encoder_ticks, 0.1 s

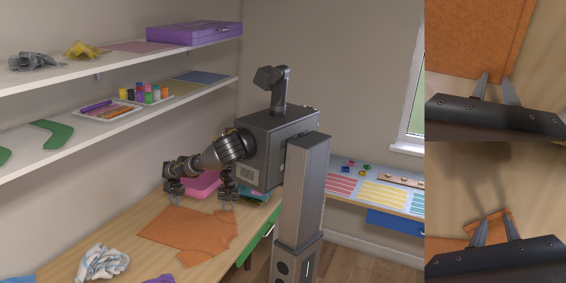R joints 71 6 -124 96 -56 -23 49, 375 -83 16, 0 0 -100, -77 -63 0, 34. L joints 52 -8 -25 19 -37 -65 -14, 622 85 14, 0 0 -100, 94 33 0, 32. Torso joints 845. Base. Camera -823 1249 1152, 65 -65 -38, -70 -71 2
2853,2117,635,3139,1414,1791,2610,34,2639,1956,1762,2260,1629,1311,1885,32,845,0,0,2048

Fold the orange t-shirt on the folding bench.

2849,2117,634,3130,1418,1793,2603,34,2646,1948,1768,2228,1665,1324,1847,32,845,0,0,2048
